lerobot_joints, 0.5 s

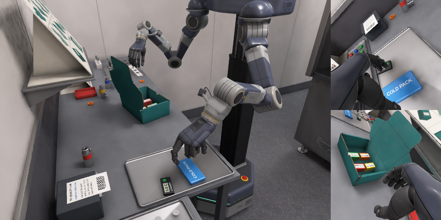R joints 61 36 -37 111 69 -100 -34, 437 -241 172, 14 15 -98, 65 73 21, 52, tips 15 13 124, 21 80 125, 4 80 125, -13 81 122, -27 83 109. L joints 64 48 -43 77 46 -77 -21, 538 456 82, 1 0 -100, -100 7 0, 86, tips 15 4 125, 24 -97 126, 6 -97 125, -10 -40 66, -21 -39 59. Torso joints 604. Base. Camera 840 926 570, -37 -79 -50, -89 45 -4
{"right_j1.pos": 61.0, "right_j2.pos": 35.9, "right_j3.pos": -37.5, "right_j4.pos": 111.3, "right_j5.pos": 69.1, "right_j6.pos": -99.6, "right_j7.pos": -34.2, "right_grip.pos": 54, "right_thumb_x.pos": 15.2, "right_thumb_y.pos": 13.2, "right_thumb_z.pos": 124.5, "right_index_x.pos": 20.8, "right_index_y.pos": 79.8, "right_index_z.pos": 125.2, "right_middle_x.pos": 3.9, "right_middle_y.pos": 80.3, "right_middle_z.pos": 125.5, "right_ring_x.pos": -12.7, "right_ring_y.pos": 80.6, "right_ring_z.pos": 121.9, "right_little_x.pos": -27.5, "right_little_y.pos": 82.8, "right_little_z.pos": 109.4, "left_j1.pos": 63.9, "left_j2.pos": 47.5, "left_j3.pos": -43.2, "left_j4.pos": 77.4, "left_j5.pos": 46.2, "left_j6.pos": -77.1, "left_j7.pos": -20.6, "left_grip.pos": 90, "left_thumb_x.pos": 14.6, "left_thumb_y.pos": 4.1, "left_thumb_z.pos": 124.7, "left_index_x.pos": 23.6, "left_index_y.pos": -96.9, "left_index_z.pos": 125.7, "left_middle_x.pos": 6.0, "left_middle_y.pos": -96.8, "left_middle_z.pos": 125.4, "left_ring_x.pos": -9.9, "left_ring_y.pos": -40.1, "left_ring_z.pos": 66.1, "left_little_x.pos": -21.1, "left_little_y.pos": -39.5, "left_little_z.pos": 59.4, "t1.pos": 603.8, "forward.pos": 0.0, "left.pos": 0.0, "turn_left.pos": 0.0}

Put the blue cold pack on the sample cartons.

{"right_j1.pos": 60.9, "right_j2.pos": 36.0, "right_j3.pos": -37.5, "right_j4.pos": 111.3, "right_j5.pos": 69.1, "right_j6.pos": -99.5, "right_j7.pos": -34.2, "right_grip.pos": 54, "right_thumb_x.pos": 15.5, "right_thumb_y.pos": 13.5, "right_thumb_z.pos": 124.4, "right_index_x.pos": 20.7, "right_index_y.pos": 79.1, "right_index_z.pos": 125.2, "right_middle_x.pos": 3.9, "right_middle_y.pos": 80.4, "right_middle_z.pos": 125.5, "right_ring_x.pos": -12.7, "right_ring_y.pos": 80.8, "right_ring_z.pos": 121.9, "right_little_x.pos": -27.5, "right_little_y.pos": 82.9, "right_little_z.pos": 109.4, "left_j1.pos": 63.8, "left_j2.pos": 44.3, "left_j3.pos": -43.7, "left_j4.pos": 74.7, "left_j5.pos": 44.9, "left_j6.pos": -72.8, "left_j7.pos": -23.4, "left_grip.pos": 79, "left_thumb_x.pos": 14.6, "left_thumb_y.pos": -3.9, "left_thumb_z.pos": 124.7, "left_index_x.pos": 23.6, "left_index_y.pos": -92.9, "left_index_z.pos": 125.7, "left_middle_x.pos": 6.0, "left_middle_y.pos": -91.8, "left_middle_z.pos": 125.3, "left_ring_x.pos": -9.9, "left_ring_y.pos": -40.0, "left_ring_z.pos": 65.9, "left_little_x.pos": -20.8, "left_little_y.pos": -39.5, "left_little_z.pos": 59.4, "t1.pos": 603.8, "forward.pos": 0.0, "left.pos": 0.0, "turn_left.pos": 0.0}
